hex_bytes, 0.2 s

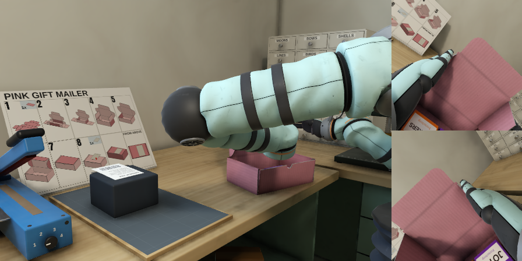R 260 150 957, -99 6 10, 10 8 99, 24, tips 46 87 62, 22 119 83, 4 129 85. L 177 152 911, 45 6 89, 89 -9 -44, 23, tips 46 -87 62, 23 -119 83, 4 -128 87. Base. Camera 1118, 0 17 98, 100 -1 0

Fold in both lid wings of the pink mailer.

7F886D78289C7FE817B2F8008008008008008008008008007FD78F7867627FF7EFB8F8008008007FA80C80C8007EF7F0800800800
